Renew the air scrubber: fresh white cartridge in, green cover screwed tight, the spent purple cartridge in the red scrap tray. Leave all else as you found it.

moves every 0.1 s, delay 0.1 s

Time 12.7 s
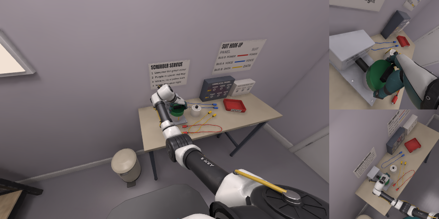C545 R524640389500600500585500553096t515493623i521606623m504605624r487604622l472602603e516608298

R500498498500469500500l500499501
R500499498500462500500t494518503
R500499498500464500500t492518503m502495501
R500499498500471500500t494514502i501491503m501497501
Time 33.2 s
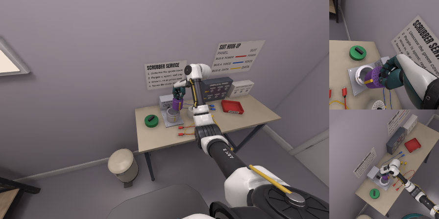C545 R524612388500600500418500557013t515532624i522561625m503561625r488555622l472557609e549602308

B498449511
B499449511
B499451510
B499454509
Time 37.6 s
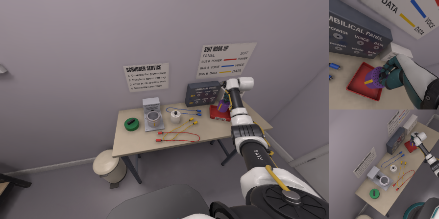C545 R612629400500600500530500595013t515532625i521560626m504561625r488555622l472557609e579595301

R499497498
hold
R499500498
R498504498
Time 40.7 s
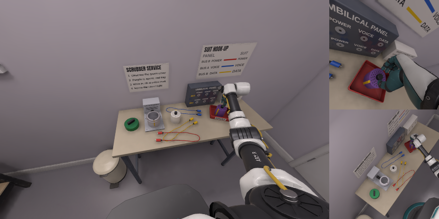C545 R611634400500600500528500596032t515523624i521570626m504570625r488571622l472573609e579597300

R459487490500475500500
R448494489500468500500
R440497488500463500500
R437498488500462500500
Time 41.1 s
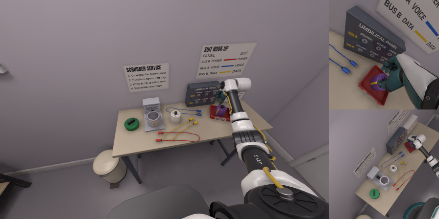C545 R597628397501600501499499600032t515523624i521570626m504570625r488571622l472573609e581600297

R437499488499462501500
R437499487499462501500
R437498488500461501500
R438498488500461501500
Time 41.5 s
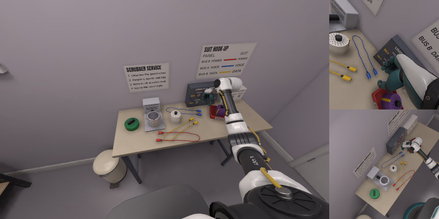C545 R573628393501600500450500586032t515523624i521570626m504570625r488571622l472573609e577603297

R438498488500461501500
R437498487500462500500
R438498488500463500500
R442498488499465500500
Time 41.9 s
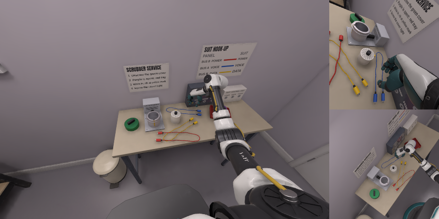C545 R548628388500600501413500549032t515523624i521570626m504570625r488571622l472573609e565603303

R448498489499468500500
R456498490500472500500
R466501492500479501500
R475504494500485500500
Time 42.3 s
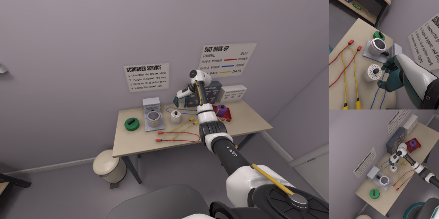C545 R528628384501600501400501506032t515523624i521570626m504570625r488571622l472573609e549599309

R486507496500491500500
R493506498
R498504498
hold
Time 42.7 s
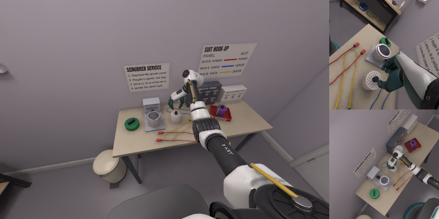C545 R521630383500600501400500491032t515523624i521570626m504570625r488571622l472573609e544596311

R500499498
hold
hold
R500503499
R501508499
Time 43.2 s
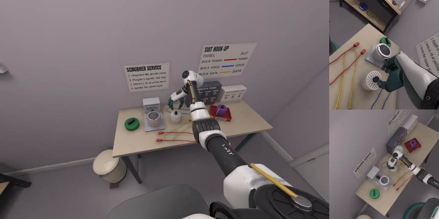C545 R521631383500600501400500491032t515523624i521570626m504570625r488571622l472573609e543597311

R502514499499500500500
R503517499
R502518499
R500516499
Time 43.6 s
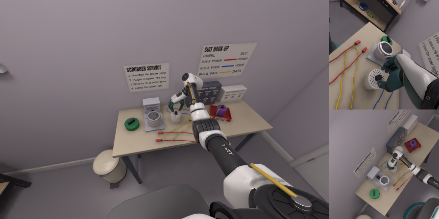C545 R522637383500600500400500491032t515523624i521570626m504570625r488571622l472573609e544597311

R499512499
R499507498
R499502498
hold
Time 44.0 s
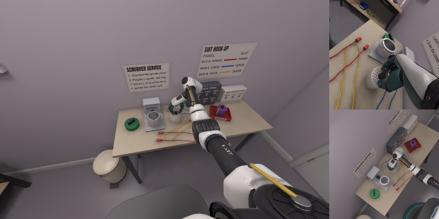C545 R522643383500600500400500491032t515523624i521570626m504570625r488571622l472573609e543597310

R500498499
Rt500505500i500494500m500495500r500495500l500495500
hold
Rt500505500i500494500m500495500r500495500l500495500
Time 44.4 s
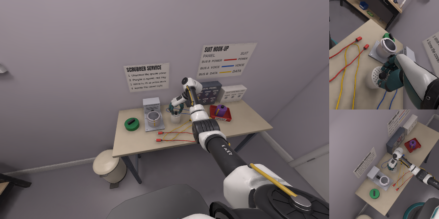C545 R523643383500600500400500491027t515525625i521567626m504568625r488568622l472570609e543597310

R499498498t500505500i500494500m500495500r500494500l500495500
Rt500505500i500494500m500495500r500495500l500495500
Rt500504500i500494500m500495500r500494500l500495500
Rt500502499i500498499m500499499r500494500l500493500
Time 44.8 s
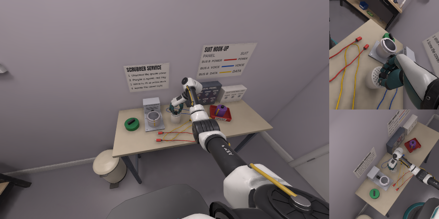C545 R522643383500600500400500491016t515530625i521561626m504562626r488561622l472564609e543598310

Rt501508498i500496498m501499499
Rt501514495i499493497m501497498
Rt502517495i499491497m500496498
Rt501515495
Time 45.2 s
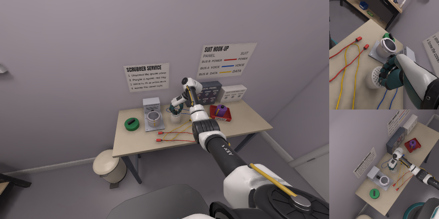C545 R522643383500600500400500491014t515532624i521561625m504562625r488556622l472558609e543598310

Rm500495498r500499500
Rt501510497i500493498m501496499
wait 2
R499492499
R499485498
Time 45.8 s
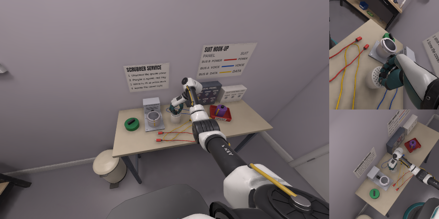C545 R522643383500600500400500491014t515532624i521561625m504562625r488555622l472558609e543598310

R499472499500502500500
R500461498500503500500t501511497
R500449499501505500500t501513496i499492497m500495498
R499444499500508500500t501515496i499491497
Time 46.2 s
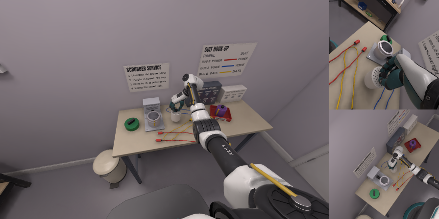C545 R522634383500600500400500493014t515532624i521561626m504562626r488555622l472558609e544597310

R499447499500518500500
R500458500500529500500
R501474501500540499500
R501486502500547500500
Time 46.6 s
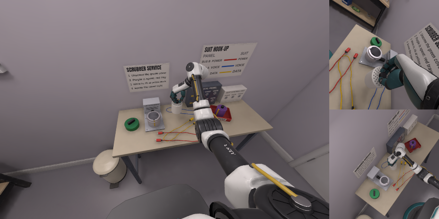C545 R523615384500600500401500517014t515532624i521561625m504562625r488555622l472558609e547598310

R500495501500550500500
R500497502500551500500
R500498502500551500500
R501498502500551500500
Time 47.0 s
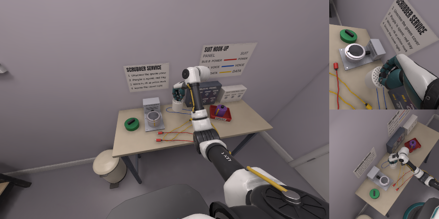C545 R523612385500600500433500574014t515532624i521561625m504562625r488555622l472558609e543608303

R501498502500550499500
R501498502500550499500
R500498502500551498500
R500498502500551498500
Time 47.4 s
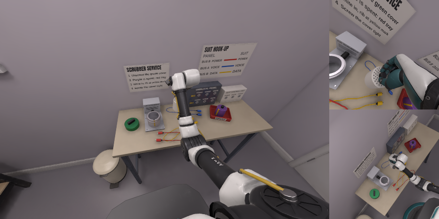C545 R524612386499600500496500600014t515532624i521561625m504562625r488555622l472558609e530611299

R500498502500550498500
R501497502500549499500
R501497502500545499500
R501497501499538499500
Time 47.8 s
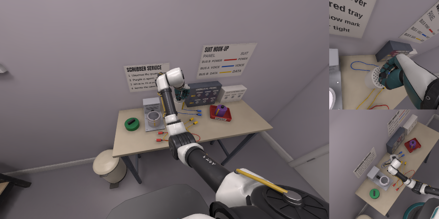C545 R525612388499600500561500579014t515532624i521561625m504562625r488555622l472558609e518606300

R500498500499527499500
R500497499500517499500
R499497499500509500500
R499497499t501514495m500494497
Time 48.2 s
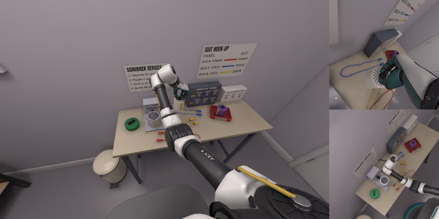C545 R526612388500600500587500549014t515532624i521561625m504562625r488555622l472558609e515598304

hold
hold
B500503499
B500512498
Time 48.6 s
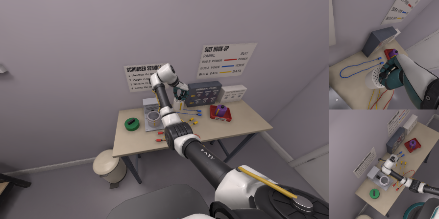C545 R526612389500600500589500546013t515532624i521561625m503562625r488555622l472558609e515597305

B501525495
B502538492
B502548490
B503557489
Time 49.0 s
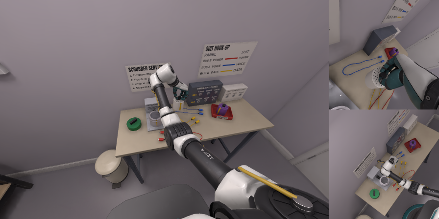C545 R524612388499600500589501546013t515532624i521561625m503562625r488555622l472558609e512597304

B503561488
R502498499 B503562488
B503561488
Rt500513496m501494498 B503556489
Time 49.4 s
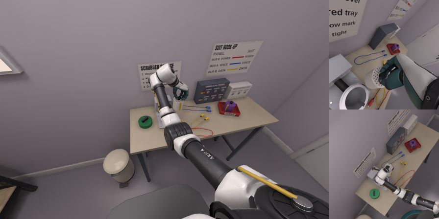C545 R525612388500600500589500546013t515532624i521561625m503562625r488555622l472558609e515597305

B502548490
B502538492
B501525495
R504499500500500500500 B500512498
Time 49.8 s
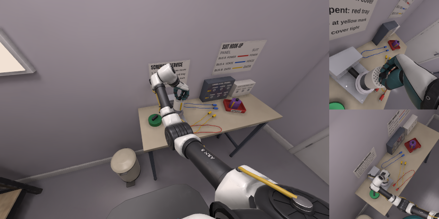C545 R527612389500600500589500546014t515532624i521561625m504562625r488555622l472558609e517597305

R505499500
hold
hold
hold
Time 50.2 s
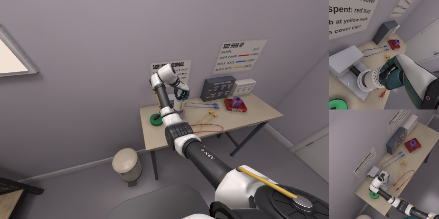C545 R526612389500600500589500546014t515532624i521561625m504562625r488555622l472558609e515597305

hold
hold
hold
hold
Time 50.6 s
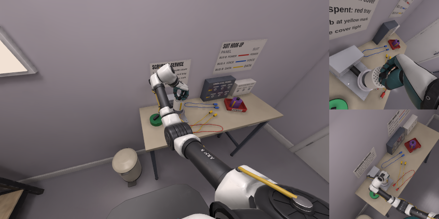C545 R526612388500600500589500546014t515532624i521561625m504562625r488555622l472558609e515597305

R500502501500499499500
R499505503501499498500
R498507503
R498505501
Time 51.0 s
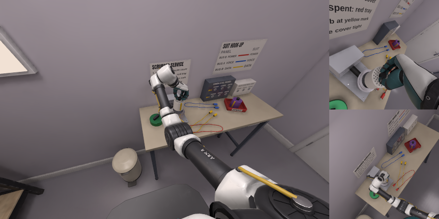C545 R526614389501600500588499547014t515532624i521561625m504562625r488555622l472558609e515597305

R499502499
hold
R500498498
hold
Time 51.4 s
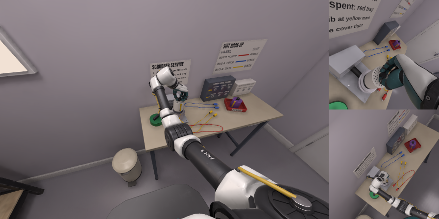C545 R526616390502600500588498547014t515532624i521561625m504562625r488555622l472558609e515598304

hold
R500501499500499500500
R500506499
R500510498
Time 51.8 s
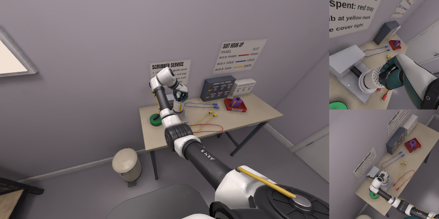C545 R526617390502600500588498548014t515532624i521561625m504562625r488555622l472558609e515598304

R500511498
R500511498
R500512499
R499510499
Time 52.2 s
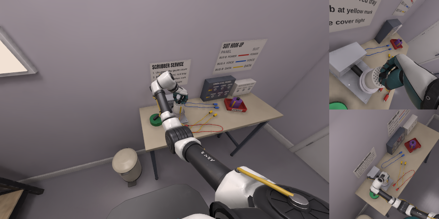C545 R526622390502600500588499548014t515532624i521561625m504562625r488555622l472558609e516601303

R499508499
R499503498500500500500
hold
hold
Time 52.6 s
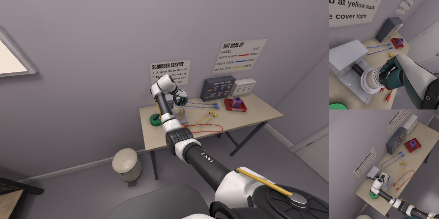C545 R526626390502600500588499548014t515532624i521561625m504562625r488555622l472558609e516602302

hold
R499503499
R499509499
R500519498
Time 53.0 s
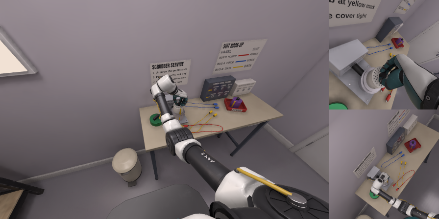C545 R526627390501600500588499548014t515532624i521561625m504562625r488555622l472558609e516602302

R500524498
R500525499m500493496
R499520499
R499514498
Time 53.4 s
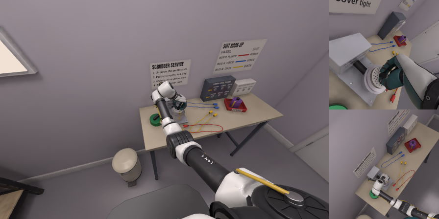C545 R526637390502600500588499548014t515532624i521561625m503562625r488555622l472558609e517605300

R500509498
R500504498
hold
hold
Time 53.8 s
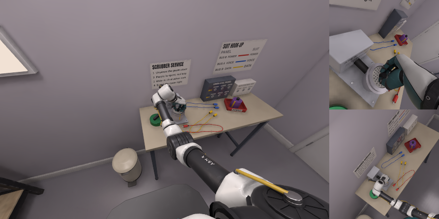C545 R526640390501600500588499548013t515532624i521560625m503561624r488555622l472558609e517606300

Rt500507498i500496499m501497499
Rt501500500i500500501m500500501
Rt500498500i500502500m500502500r500502500l500502500
Rt500496500i500504500m500504500r500505500l500505500
R499501499t499493500i500510499m500509500r500511500l499513500
Rt500492500i500511499m500507500l499513500
Rt500492500r500509500l501509500
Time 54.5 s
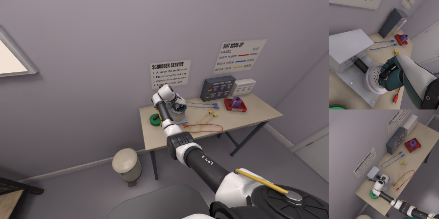C545 R526641390502600500588499548022t515528624i521565625m503566625r488561622l472564609e517606299

Rt500493500i500502500r500506500
R499496498t500494501i500499501
R499490498i500498501m501500501r500503500
R499480498t500499501
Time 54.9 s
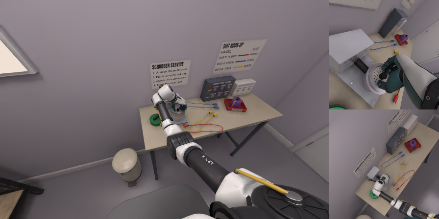C545 R526641390501600500588499548035t515521624i521572625m503570625r488569622l472573609e517606300

R498469499500499500500t500503500
R493469498500492500500t500504500
R486477496500482500500
R477489493499469500500
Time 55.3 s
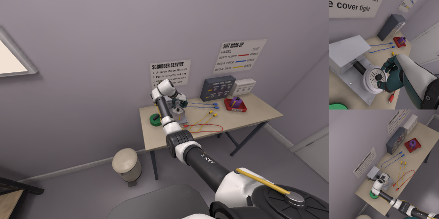C545 R525631390501600500586499551034t515521625i521571626m504571626r488571622l473573609e516604300

R469494492499458500500
R464498491500452501500
R462499490500449501500
R463499491500449501500
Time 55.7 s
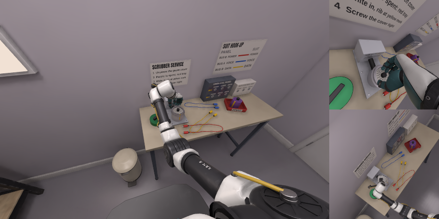C545 R514629388501600500549500587032t515523625i521571626m504570626r488571622l473573609e514611293

R463498491500449501500
R462498491500449501500
R462498491500449501500
R465503492500452501500
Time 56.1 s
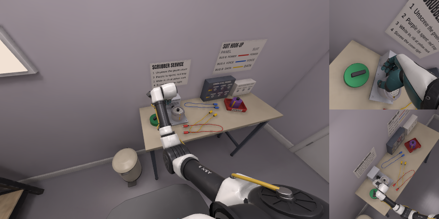C545 R499629384501600500482500598032t515523625i521571626m504570626r488571622l473573609e513614290

R469510493500458501500
R478519494499469501500
R486523495499482501500
R494523497500493500500
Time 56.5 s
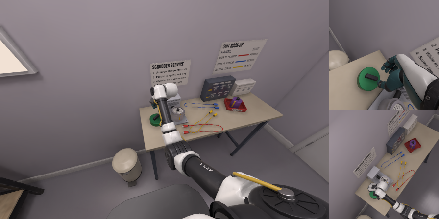C545 R487633382500600500431500573032t515523625i521571626m504570626r488571622l473573609e515612293

R498517498500498500500
R499508499
hold
hold
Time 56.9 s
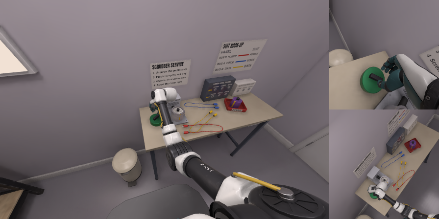C545 R486640382500600500426500568032t515523625i521571626m504570626r488571622l473573609e516613292

hold
R500503498500499500500
R499509498500497500500
R499516498500495500500
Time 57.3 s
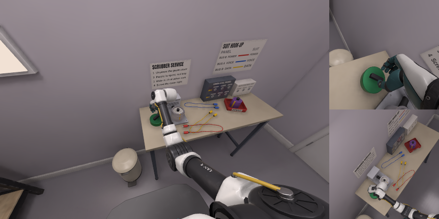C545 R486641382500600500426500568032t515523625i521571626m504570626r488571622l473573609e516614292

R498519498500494500500
R499520498
R499518498500498500500
R499513499
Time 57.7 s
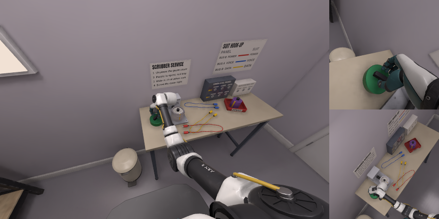C545 R486650381500600500422500562032t515523625i521571626m504570626r488571622l473573609e518615291

R499508499
R499503499501500500500
hold
hold
